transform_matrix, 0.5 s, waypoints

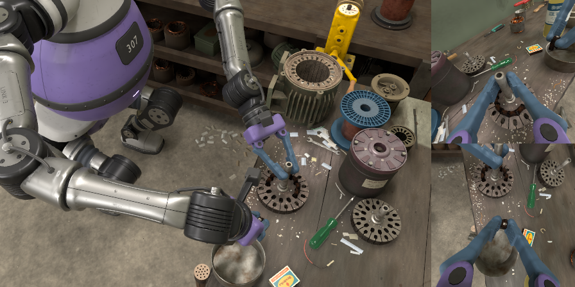R 658 -365 103, 27 48 -84, 91 -42 5, 8. L 680 -220 93, 73 -55 -42, -60 -80 0, 14. Camera 705 -683 794, -23 54 -81, 93 38 -1
right matrix: 0.326 0.906 0.271 0.658 0.772 -0.420 0.478 -0.365 0.546 0.053 -0.836 0.103; gripper: 0.008
left matrix: 0.334 -0.601 0.726 0.680 -0.251 -0.799 -0.546 -0.220 0.909 0.000 -0.418 0.093; gripper: 0.014

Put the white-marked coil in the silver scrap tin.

right matrix: 0.533 0.748 0.395 0.645 0.647 -0.662 0.379 -0.416 0.545 0.053 -0.837 0.081; gripper: 0.007
left matrix: 0.347 -0.596 0.724 0.681 -0.254 -0.803 -0.539 -0.219 0.903 0.003 -0.430 0.093; gripper: 0.008
